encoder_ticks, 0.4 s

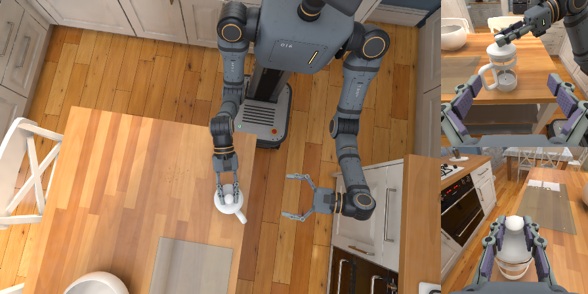R joints 21 -6 124 10 -77 -12, 623 -144 1147, 91 25 -34, 26 -96 0, 30. L joints 44 5 80 83 -99 -58, 585 30 1148, 0 -97 -25, -100 1 0, 106. Torso joints 725. Camera 625 -173 2062, -17 -3 -98, -16 99 0
2284,1974,3462,2166,1174,1906,30,2548,2105,2955,2989,919,1392,106,725

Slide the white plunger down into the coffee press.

2278,1977,3460,2168,1181,1906,27,2549,2105,2954,2988,919,1391,106,725
